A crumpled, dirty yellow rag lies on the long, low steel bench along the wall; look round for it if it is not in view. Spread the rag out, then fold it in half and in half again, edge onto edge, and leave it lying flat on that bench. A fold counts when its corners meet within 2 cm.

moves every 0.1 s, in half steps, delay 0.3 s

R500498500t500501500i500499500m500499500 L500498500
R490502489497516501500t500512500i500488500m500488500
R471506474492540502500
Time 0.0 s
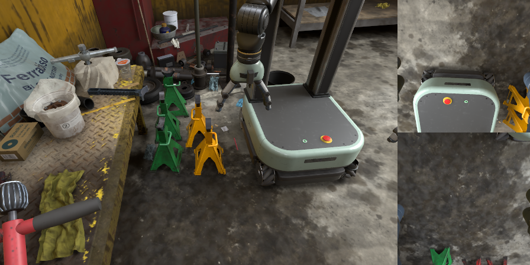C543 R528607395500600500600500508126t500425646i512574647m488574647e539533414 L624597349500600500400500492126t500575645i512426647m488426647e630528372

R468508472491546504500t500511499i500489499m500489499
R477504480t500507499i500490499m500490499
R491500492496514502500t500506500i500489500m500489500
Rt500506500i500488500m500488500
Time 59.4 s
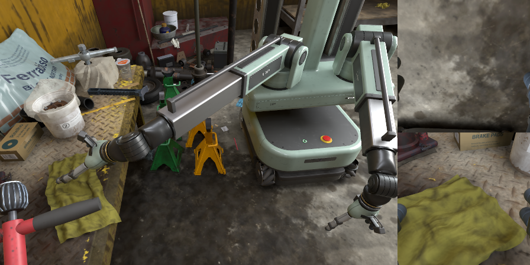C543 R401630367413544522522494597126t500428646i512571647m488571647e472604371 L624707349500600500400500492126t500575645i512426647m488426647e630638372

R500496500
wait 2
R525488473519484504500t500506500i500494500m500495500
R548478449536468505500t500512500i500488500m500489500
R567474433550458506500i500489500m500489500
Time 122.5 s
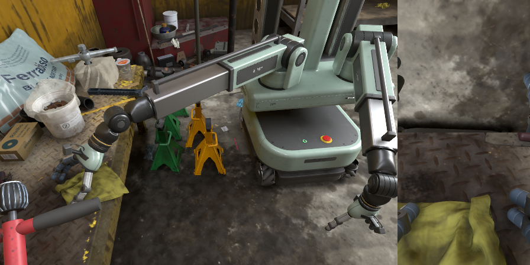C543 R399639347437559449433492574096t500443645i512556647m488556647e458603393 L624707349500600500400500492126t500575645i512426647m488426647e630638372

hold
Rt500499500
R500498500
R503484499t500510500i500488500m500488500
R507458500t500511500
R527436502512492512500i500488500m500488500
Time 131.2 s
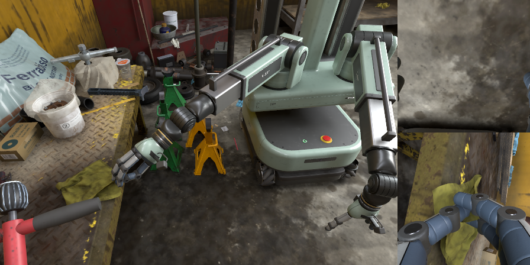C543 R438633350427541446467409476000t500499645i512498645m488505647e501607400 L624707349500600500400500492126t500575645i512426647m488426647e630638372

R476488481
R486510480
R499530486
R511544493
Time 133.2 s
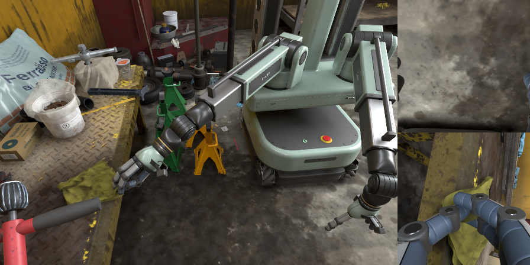C543 R437641348427541446467409476000t500499645i512498645m488505647e500613398 L624707349500600500400500492126t500575645i512426647m488426647e630638372

hold
hold
hold
hold
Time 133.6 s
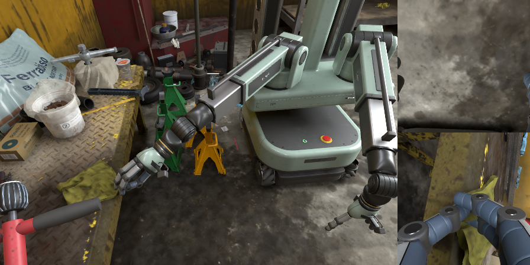C543 R437643348427541446467409476000t500499645i512498645m488505647e500615399 L624707349500600500400500492126t500575645i512426647m488426647e630638372

Rt500517489
Rt500493498
Rt500490501
Rt500488502
Rt500484503
Rt500484503
Rt500485502
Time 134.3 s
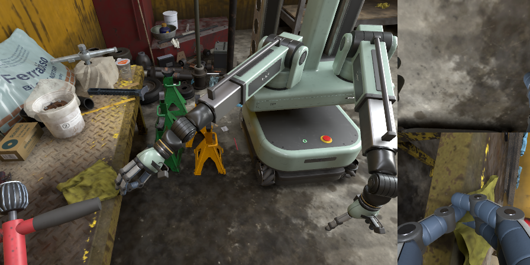C543 R438643349427541446467409476000t500492644i512494643m488500646e500615399 L624707349500600500400500492126t500575645i512426647m488426647e630638372

Rt500485500
Rt500486500
R501498498t500486499
Rt500486499
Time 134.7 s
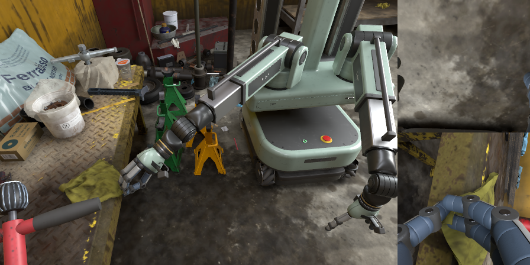C543 R438643349427541446467409476000t500475648i512487638m488488639e500615399 L624707349500600500400500492126t500575645i512426647m488426647e630638372

Rt500487498
hold
hold
hold
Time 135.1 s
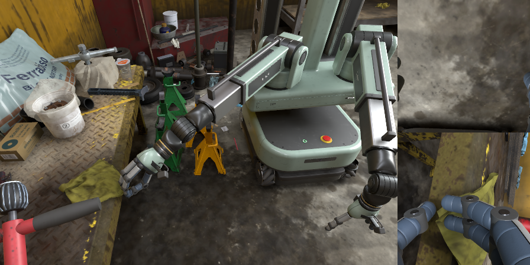C543 R437643348427541446467409476011t500458647i512487638m488486638e500615399 L624707349500600500400500492126t500575645i512426647m488426647e630638372

R500496500t500514500i500535509m500535509
R500494500i500542509m500543509
hold
Ri500524502m500524502
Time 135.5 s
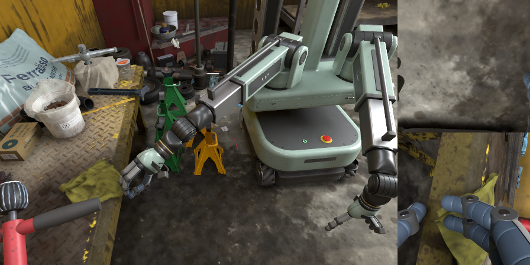C543 R438643348427541446467409476020t500450646i512487638m488486638e500615399 L624707349500600500400500492126t500575645i512426647m488426647e630638372

Ri500514500m500513500
Rm500508500
R502500501
R504502500
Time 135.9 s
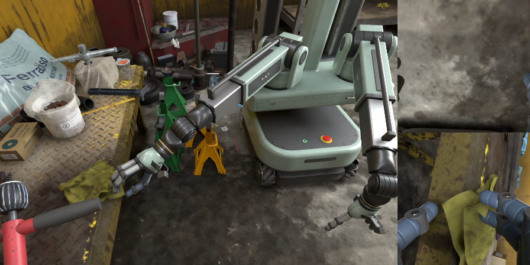C543 R437643348427541446467409476046t500463646i512527647m488527647e500615399 L624707349500600500400500492126t500575645i512426647m488426647e630638372

hold
hold
hold
R503504506
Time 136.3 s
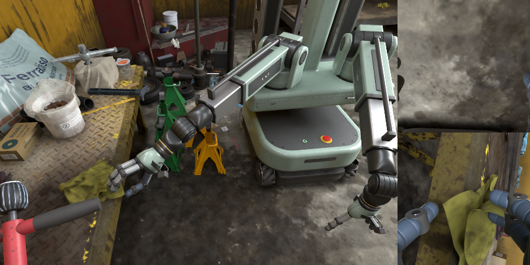C543 R438643348427541446467409476054t500464646i512535647m488535647e500615399 L624707349500600500400500492126t500575645i512426647m488426647e630638372

R505508512
R504514516
R504518516
R504520514
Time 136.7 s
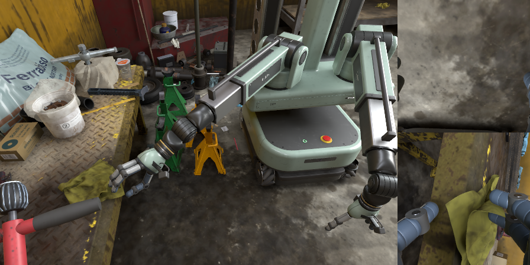C543 R438644349427541446467409476054t500464646i512535647m488535647e501615399 L624707349500600500400500492126t500575645i512426647m488426647e630638372

R504518509
R503516506
R501512503
R500508500
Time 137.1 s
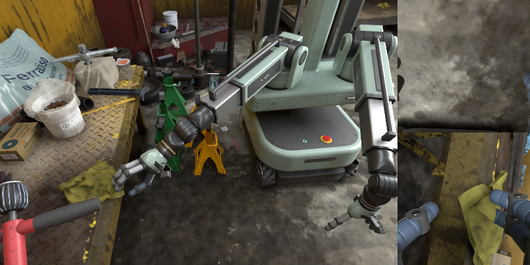C543 R439647351427541446467409476054t500464646i512535647m488535647e501618402 L624707349500600500400500492126t500575645i512426647m488426647e630638372

R500504500
hold
R502500501
hold
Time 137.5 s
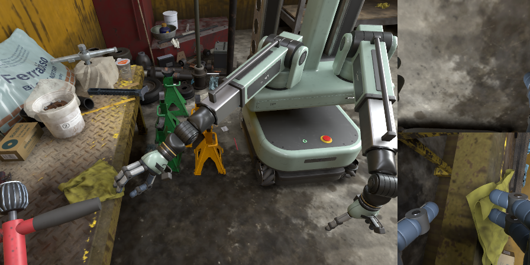C543 R439649352427541446467409476054t500464646i512535647m488535647e501620402 L624707349500600500400500492126t500575645i512426647m488426647e630638372

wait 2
R502492497
R506484494
R510476487
R517470480
R522472474
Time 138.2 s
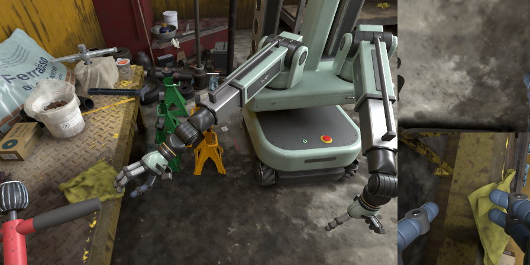C543 R439650352427541446467409476054t500464646i512535647m488535647e502620402 L624707349500600500400500492126t500575645i512426647m488426647e630638372

R526474471
R522482478
hold
hold
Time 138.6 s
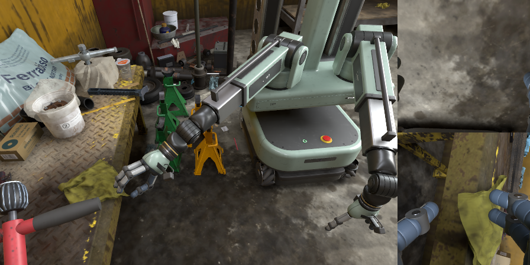C543 R441646349427541446467409476054t500464646i512535647m488535647e503617400 L624707349500600500400500492126t500575645i512426647m488426647e630638372

hold
hold
R484496507
R469496514
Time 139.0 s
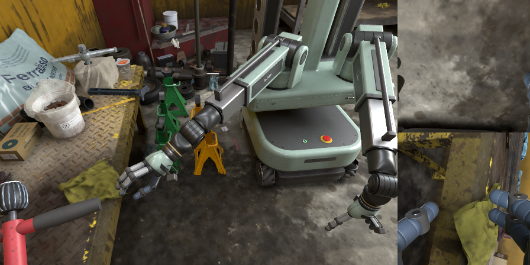C543 R444644346427541446467409476054t500464646i512535647m488535647e506616398 L624707349500600500400500492126t500575645i512426647m488426647e630638372

R455496518
R453498517
R468500511
R483498506
hold
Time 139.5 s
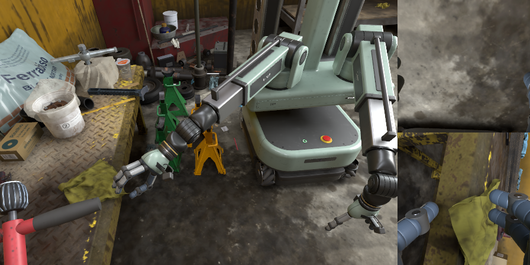C543 R440644348427541446467409476054t500464646i512535647m488535647e502615399 L624707349500600500400500492126t500575645i512426647m488426647e630638372

hold
hold
R522502499t500506500i500494500m500494500
R546506497498500499500t500512500i500488500m500488500
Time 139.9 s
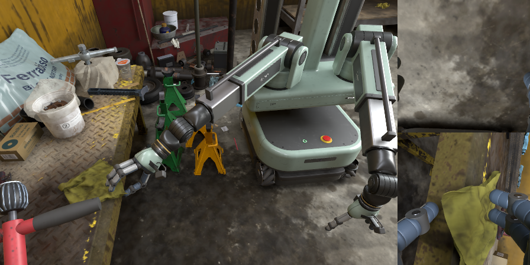C543 R436644349427541446467409476054t500464646i512535647m488535647e498616400 L624707349500600500400500492126t500575645i512426647m488426647e630638372

R565506492492508493500t500512500i500487500m500487500
R572500489483520485500t500504499i500497499m500497499
R565498487465540473500t500512496i500490497m500490497
R553496492450558459500t500505499i500496499m500496499
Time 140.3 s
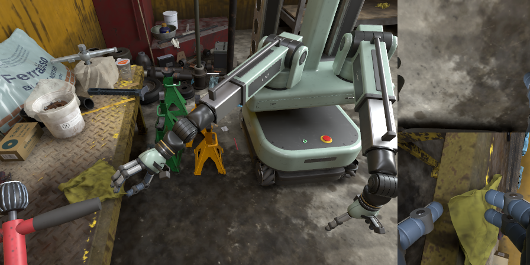C543 R440645349427541446467409476040t500471646i512528647m488528647e501616400 L624707349500600500400500492126t500575645i512426647m488426647e630638372

R537498492438570452500t500512497i500490498m500490498
R523498493434574447500t500497502i500502501m500502501
R511498493447560460500t500496502i500502501m500502501
R505496496467536476500
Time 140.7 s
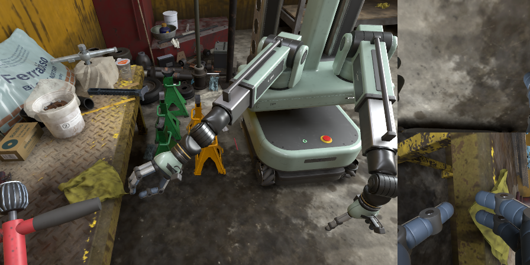C543 R450645348422544455449414505022t500481644i512520645m488520645e512615396 L624707349500600500400500492126t500575645i512426647m488426647e630638372

hold
hold
hold
hold
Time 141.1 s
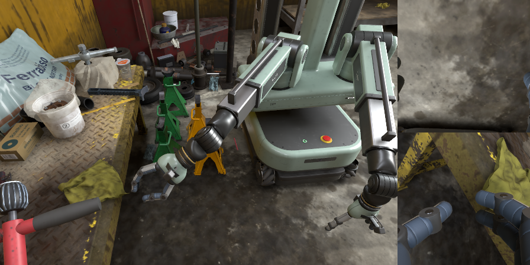C543 R452645347420550466440433544025t500478645i512520646m488520646e515612388 L624707349500600500400500492126t500575645i512426647m488426647e630638372

R486500496
R472502493
R466504491
R468504491
R476504490
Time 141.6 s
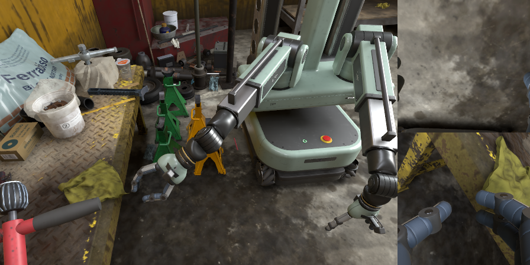C543 R452645347420550467440434545025t500478646i512521646m488520646e515612387 L624707349500600500400500492126t500575645i512426647m488426647e630638372

R483502490
hold
hold
hold
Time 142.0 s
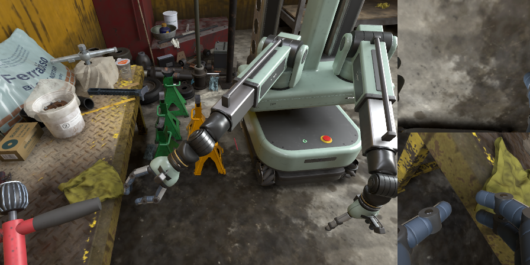C543 R446646345420550467440434545025t500478646i512521646m488520646e510613385 L624707349500600500400500492126t500575645i512426647m488426647e630638372

hold
R497496501t500505500i500496500m500496500
R495496501
R492494502t500505500
R494494503t500505500i500496500m500496500
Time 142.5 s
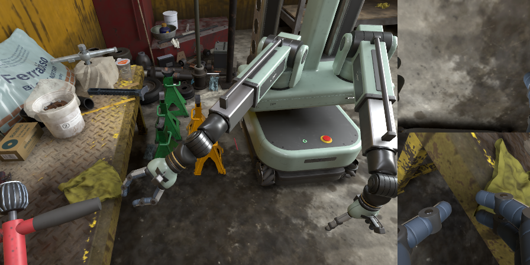C543 R445646344420550467440434545025t500478646i512521646m488520646e509613385 L624707349500600500400500492126t500575645i512426647m488426647e630638372

R494494503t500505500i500496500m500496500
R495492504t500505500i500496500m500496500
R495492504t500505500i500496500m500496500
R495492504t500505500i500496500m500496500
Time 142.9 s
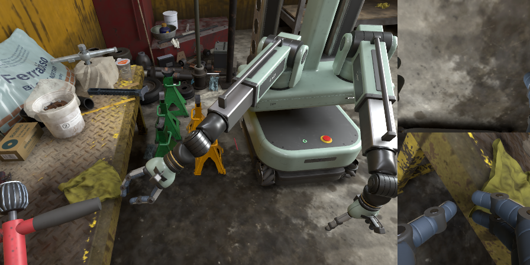C543 R444646345420550467440434545014t500485646i512516646m488516646e508613385 L624707349500600500400500492126t500575645i512426647m488426647e630638372

R495492504t500505500i500496500m500496500
Rt500505500i500496500m500496500
R497492505i500496500m500496500
R497492505i500496500m500496500
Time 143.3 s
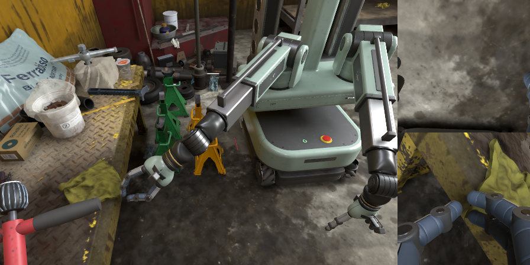C543 R443645345420550467440434545004t500491646i512511646m488511646e507612385 L624707349500600500400500492126t500575645i512426647m488426647e630638372

Rt500505500i500496500m500496500
Ri500496500m500496500
Ri500495500m500495500
Ri500495500m500494500
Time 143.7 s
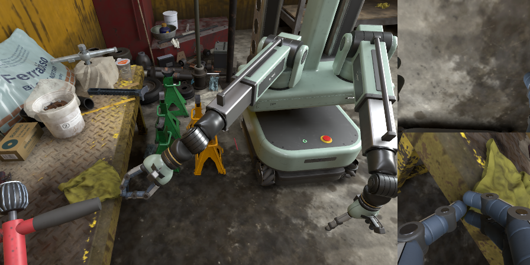C543 R442644346420550467440434545000t500494646i512507646m488507646e507612386 L624707349500600500400500492126t500575645i512426647m488426647e630638372

Rt500504498i500498499m500497499
Rt500512494i500492496m500491496
Rt500519489i500486493m500486492
Rt500523486i500483491m500482490
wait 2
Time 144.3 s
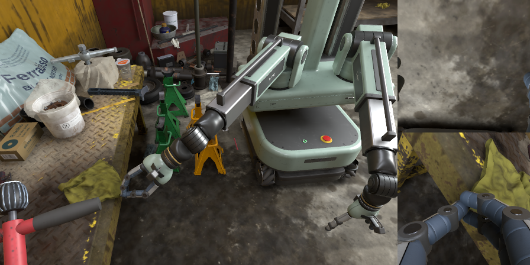C543 R442644346420550467440434545000t500497646i512504647m488505647e507611386 L624707349500600500400500492126t500575645i512426647m488426647e630638372

Rm500484492
hold
R500492500
R497486501
R492480502
R485476505
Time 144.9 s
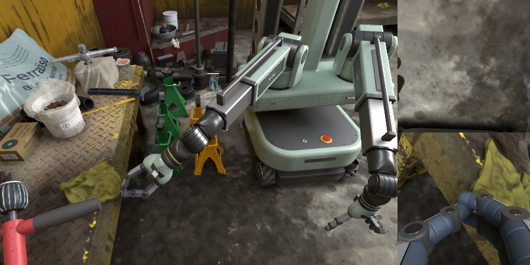C543 R442644346420550467440434545000t500499645i512503646m488503646e507611386 L624707349500600500400500492126t500575645i512426647m488426647e630638372

R480478507
R476480509
R474486508
R475492506
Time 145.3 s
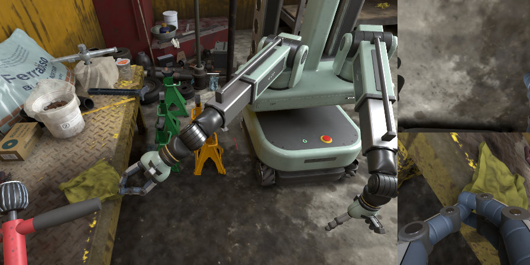C543 R441641347420550467440434545000t500499645i512503646m488503646e506609386 L624707349500600500400500492126t500575645i512426647m488426647e630638372

R482496503
hold
hold
hold
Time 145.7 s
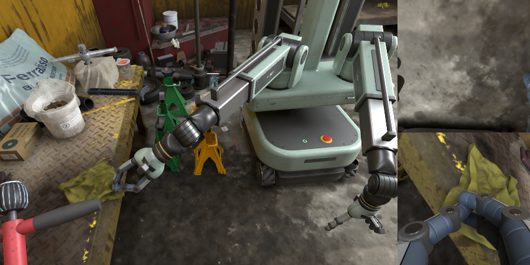C543 R436639348420550467440434545000t500499645i512503646m488503646e502608387 L624707349500600500400500492126t500575645i512426647m488426647e630638372

R505498499512492507500
R513498498524484514500
R518502497533480519500
R521506496535478520500
R519508495536478521500
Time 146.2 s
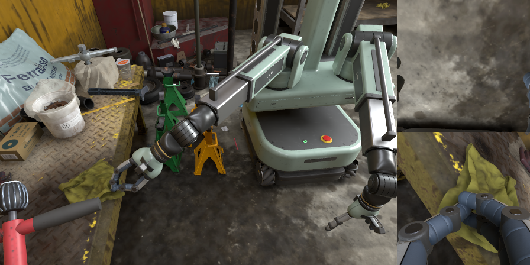C543 R436639348420550467440433543000t500499645i512503646m488503646e501608387 L624707349500600500400500492126t500575645i512426647m488426647e630638372

R519512495536478521500
R519512495536478521500
R519514495535480520500
R516514496533480519500
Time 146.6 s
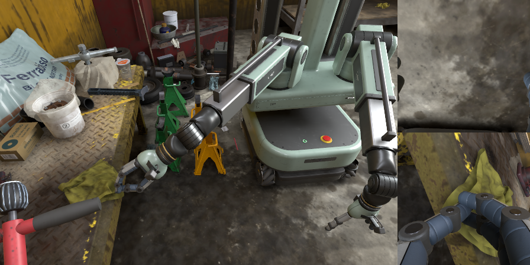C543 R439640347419547466445420522000t500500645i512503646m488503646e504610387 L624707349500600500400500492126t500575645i512426647m488426647e630638372

R513514498532482521500
R512514500530482520500
R510514499530484520500
R507512500529484517500
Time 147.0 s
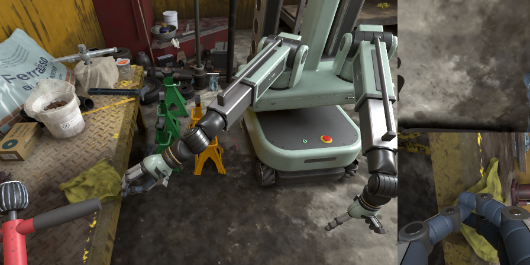C543 R442643346417544465453411498000t500500645i512503646m488502646e508613387 L624707349500600500400500492126t500575645i512426647m488426647e630638372

R504510500529486514500
R502504501520490509500
hold
hold
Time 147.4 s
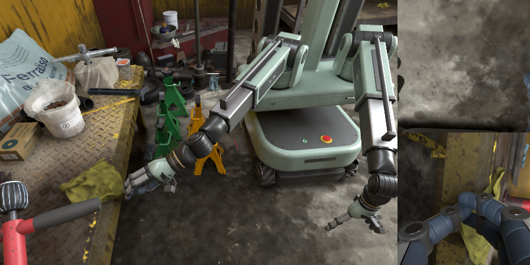C543 R443645346416541465465409478000t500500645i512503646m488503646e510617387 L624707349500600500400500492126t500575645i512426647m488426647e630638372

hold
hold
hold
hold
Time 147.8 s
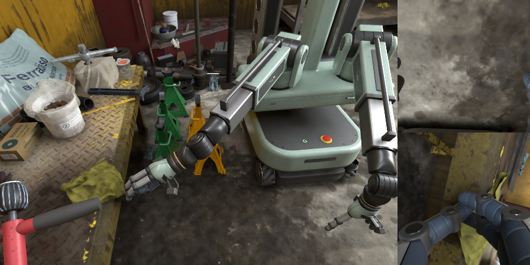C543 R443646346416541465470410469000t500500644i512503646m488503647e510618388 L624707349500600500400500492126t500575645i512426647m488426647e630638372

hold
hold
hold
hold
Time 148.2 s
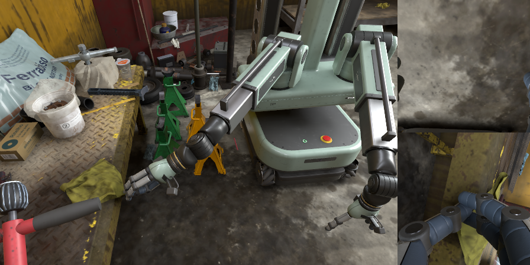C543 R443646346416541465470410469000t500500644i512503646m488503647e510618388 L624707349500600500400500492126t500575645i512426647m488426647e630638372

hold
hold
Rt500518489
hold
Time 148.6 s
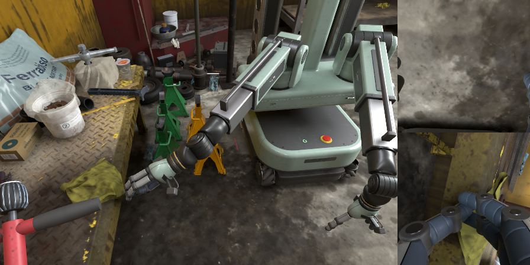C543 R443646346416541465470410469000t500501644i512503646m488503647e510618388 L624707349500600500400500492126t500575645i512426647m488426647e630638372

hold
hold
hold
hold
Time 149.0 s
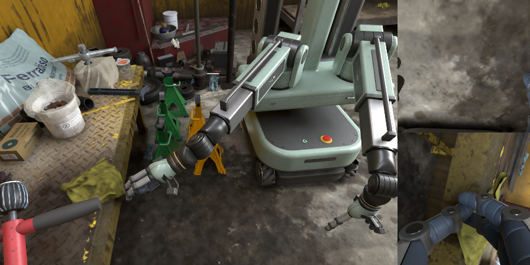C543 R443646346416541465470410469000t500501644i512503646m488504647e510618388 L624707349500600500400500492126t500575645i512426647m488426647e630638372

hold
hold
hold
hold
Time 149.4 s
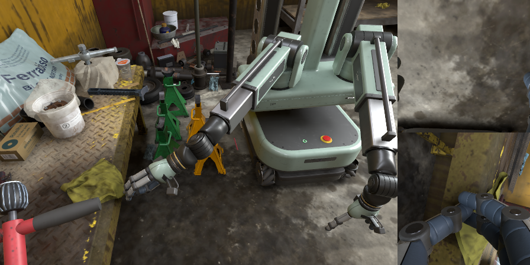C543 R443646346416541465470410469000t500501644i512503646m488504647e510618388 L624707349500600500400500492126t500575645i512426647m488426647e630638372

hold
hold
hold
hold
